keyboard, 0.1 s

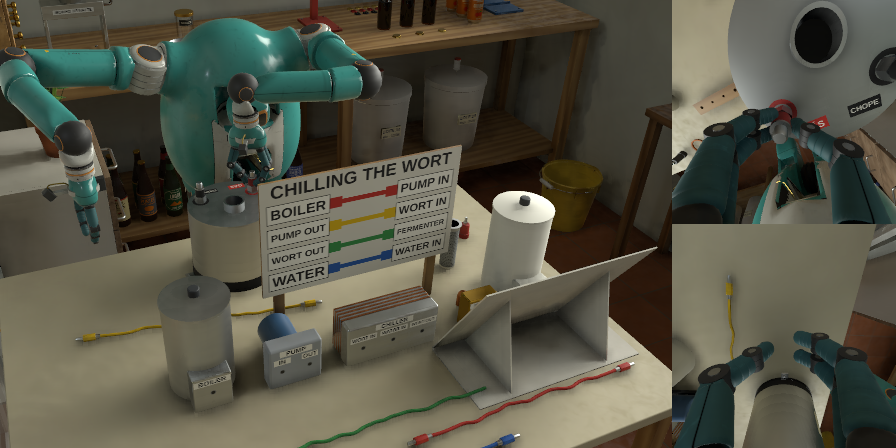R -524 904 1326, 0 100 0, -49 0 87, 21, tips 0 -20 146, 12 19 147, -12 18 146. L -188 871 1527, 3 100 1, -100 3 9, 11, tips 0 14 145, 12 -14 145, -12 -14 145. Base. Camera 1877, 1 55 84, 100 -2 0

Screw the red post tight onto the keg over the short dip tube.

L> w1 e11 x11
